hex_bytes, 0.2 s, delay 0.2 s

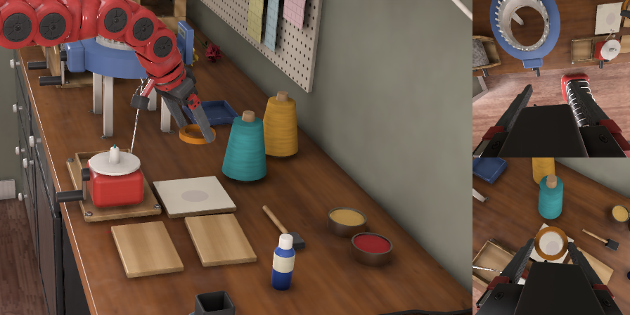R -41 598 1378, 35 87 35, 70 0 -71, 70. L -340 359 1635, 0 100 0, 33 0 -94, 80. Camera 756, 3 43 90, 100 -7 0

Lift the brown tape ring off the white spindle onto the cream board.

7978018BB8008008004CC8028058D9800800800000
